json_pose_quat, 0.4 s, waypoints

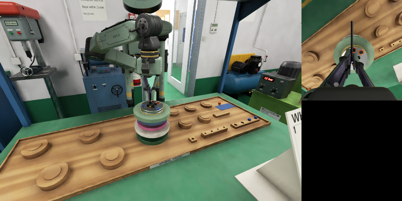R 677 7 186, 0 0 -100, 25 97 0, 4. Base. Camera 1175 -24 418, -89 6 -45, 7 100 -1
{"arm": {"position": [0.677, 0.007, 0.186], "rotation": [0.001, -0.128, -0.992, -0.002], "gripper": 0.004}, "base": [0.000, 0.000, 0.000]}

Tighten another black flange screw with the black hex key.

{"arm": {"position": [0.683, 0.012, 0.183], "rotation": [0.000, -0.572, -0.820, -0.001], "gripper": 0.000}}
